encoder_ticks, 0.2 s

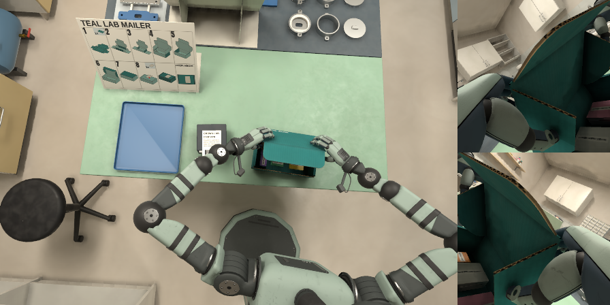R joints 122 43 41 114 -14 5 -60, 527 -31 1008, 19 58 -79, 64 53 55, 52, tips 12 7 104, 18 72 105, 4 71 105, -10 72 102. L joints 126 66 40 113 -5 -12 -70, 523 159 1008, 22 -58 -78, -66 50 -56, 45, tips 12 -12 105, 18 -71 106, 3 -67 105, -11 -65 102. Torso joints 687. Base. Camera 284 270 1964, 18 2 -98, 18 -98 1
3441,2536,2515,3343,1892,2101,1363,52,12,7,104,18,72,105,4,71,105,-10,72,102,3487,2795,2498,3335,1992,1908,1250,45,12,-12,105,18,-71,106,3,-67,105,-11,-65,102,687,0,0,2048

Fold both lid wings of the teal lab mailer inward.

3417,2549,2487,3409,1836,2196,1208,49,14,8,104,18,71,105,4,72,105,-10,72,102,3475,2833,2464,3407,1954,1995,1099,44,13,-12,105,18,-68,106,3,-67,105,-11,-64,102,687,0,0,2048
